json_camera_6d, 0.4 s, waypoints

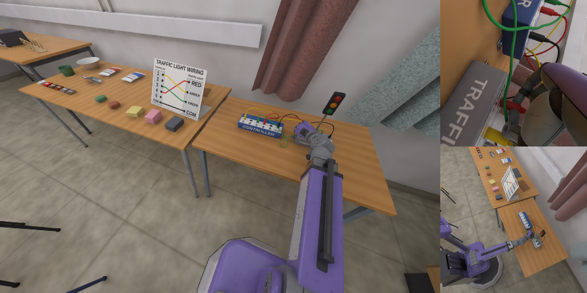R 467 -89 804, 66 -19 73, -69 -54 48, 0, tips 17 37 103, 19 58 103, 7 31 72, -8 28 66, -17 30 58. Base. Head 23 49. Camera 610, 0 -66 -75
{"arm": {"position": [0.467, -0.089, 0.804], "rotation": [-0.304, 0.817, 0.489, -0.691, -0.543, 0.477], "gripper": 0.000, "thumb": [0.017, 0.037, 0.103], "index": [0.019, 0.058, 0.103], "middle": [0.007, 0.031, 0.072], "ring": [-0.008, 0.028, 0.066], "little": [-0.017, 0.030, 0.058]}, "base": [0.000, 0.000, 0.000], "head": [0.401, 0.849]}

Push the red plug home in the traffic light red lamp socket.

{"arm": {"position": [0.467, -0.085, 0.808], "rotation": [-0.304, 0.818, 0.489, -0.691, -0.542, 0.478], "gripper": 0.000, "thumb": [0.019, 0.051, 0.095], "index": [0.023, 0.044, 0.094], "middle": [0.007, 0.031, 0.071], "ring": [-0.009, 0.029, 0.064], "little": [-0.017, 0.031, 0.057]}, "base": [0.000, 0.000, 0.000], "head": [0.399, 0.849]}
